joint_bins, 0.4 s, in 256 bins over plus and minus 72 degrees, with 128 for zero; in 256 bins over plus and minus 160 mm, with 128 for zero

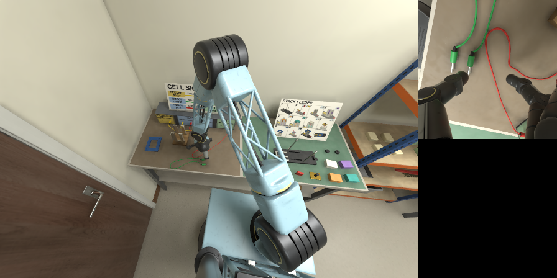R joints -37 52 3 117 -42 10 51, 508 339 64, 9 -3 -100, 88 48 7, 72, tips 0 -48 175, 30 124 157, 0 47 178, -30 122 159. Torso joints 730. Camera 9 216 1008, 54 9 -84, 17 -98 0

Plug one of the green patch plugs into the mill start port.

123 129 126 128 134 128 136 121 128 128 128 128 128 128 128 128 128 128 128 128 128
